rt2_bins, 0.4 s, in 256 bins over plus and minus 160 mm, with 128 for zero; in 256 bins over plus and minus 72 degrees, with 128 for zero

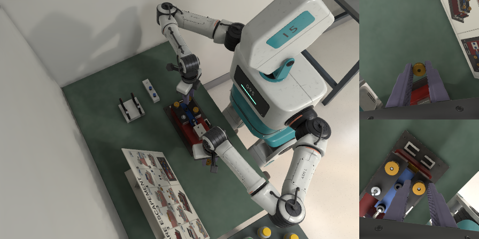R 296 -191 950, 0 0 -100, -86 -51 0, 34. L 379 116 978, 0 0 -100, 94 -34 0, 25. Base. Camera 632 372 2118, -19 -38 -91, -88 48 -1

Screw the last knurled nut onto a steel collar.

0 128 128 128 128 128 204 188 128 128 128 128 128 128 255 128 128 128
